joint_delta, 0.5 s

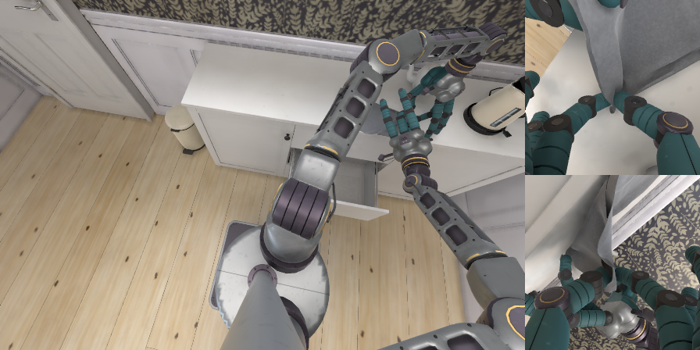R joints -24 88 37 83 128 22 113, 462 744 963, 2 98 -20, -75 14 64, 0, tips 0 -13 233, 37 124 232, 0 14 235, -37 134 229. L joints -106 -60 -110 52 -68 91 -76, 546 836 895, -6 -13 -99, -65 76 -6, 0, tips 0 16 233, 37 -125 232, 0 -11 236, -37 -124 232. Torso joints 57. Camera -33 64 1733, -8 36 -93, 98 19 -1

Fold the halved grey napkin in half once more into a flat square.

R521489500549440523474500t500523489i500500500m500465483r500508495 L658591559687536400685500t500477489i500500500m500537480r500500500
